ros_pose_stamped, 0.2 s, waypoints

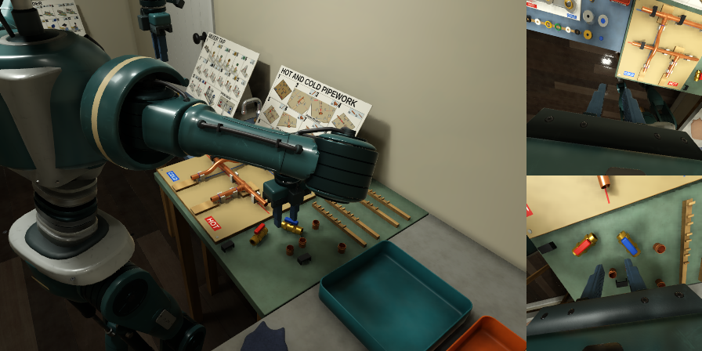R 304 -354 75, 0 0 -100, 89 -45 0, 37. L 444 151 363, 0 0 -100, -40 -92 0, 30. Base. Camera -301 -658 683, 70 43 -58, 53 -85 1
right_pose: {position: {x: 0.3035, y: -0.3545, z: 0.0752}, orientation: {x: -0.852, y: -0.523, z: -0.001, w: 0.002}}
right_gripper: {position: 0.0370}
left_pose: {position: {x: 0.4437, y: 0.1510, z: 0.3628}, orientation: {x: 0.979, y: -0.204, z: 0.001, w: 0.000}}
left_gripper: {position: 0.0303}
base: {forward: 0.0000, left: 0.0000, turn_left: 0.000}

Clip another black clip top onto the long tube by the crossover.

right_pose: {position: {x: 0.2844, y: -0.3937, z: 0.0691}, orientation: {x: -0.857, y: -0.516, z: 0.001, w: 0.002}}
left_pose: {position: {x: 0.4437, y: 0.1509, z: 0.3630}, orientation: {x: 0.979, y: -0.204, z: 0.001, w: 0.000}}
